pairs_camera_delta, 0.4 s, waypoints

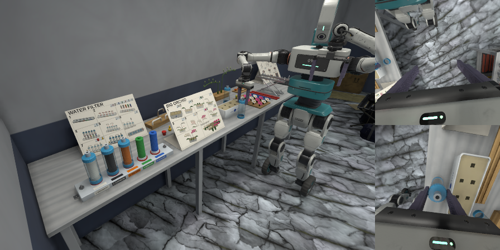R 426 -178 1523, 2 88 48, -67 -34 66, 56. L 761 -244 1097, 2 88 48, 66 34 -66, 128. Base. Camera 1516, -2 -88 -48

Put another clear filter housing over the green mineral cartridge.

R: position x=-1 y=-27 z=-14 rotation rx=-0.1 ry=+0.0 rz=+0.0 grip=-10 | base forward=+0 left=+0 turn_left=+0.0
